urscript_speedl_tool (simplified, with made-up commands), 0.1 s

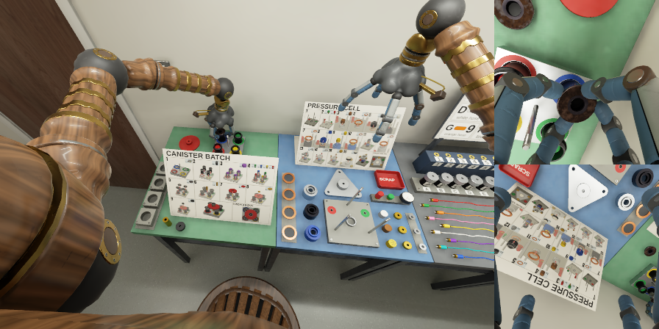R 424 485 544, 0 100 0, -95 0 31, 195, tips 0 -110 179, 109 0 179, 0 109 179, -109 0 179. L -144 791 755, -18 98 12, -85 -22 49, 36, tips 0 21 171, 26 -10 175, -16 -34 175, -35 11 178. Base. Camera 1721, 0 82 57, 100 0 0

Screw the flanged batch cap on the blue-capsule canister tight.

right: speedl(in_tool([0.000, 0.000, 0.000, 0.00, 0.00, 0.00]), a=5)
right: rq_move(0)
right: set_thumb([0.000, 0.000, 0.000])
right: set_index([0.000, 0.000, 0.000])
right: set_middle([0.000, 0.000, 0.000])
right: set_ring([0.000, 0.000, 0.000])
left: speedl(in_tool([0.000, 0.000, 0.000, -0.02, -0.03, 0.24]), a=5)
left: rq_move(228)
left: set_thumb([0.000, 0.000, 0.000])
left: set_index([0.000, 0.000, 0.000])
left: set_middle([0.000, 0.000, 0.000])
left: set_ring([0.000, 0.000, 0.000])
set_base([0.000, 0.000, 0.00])
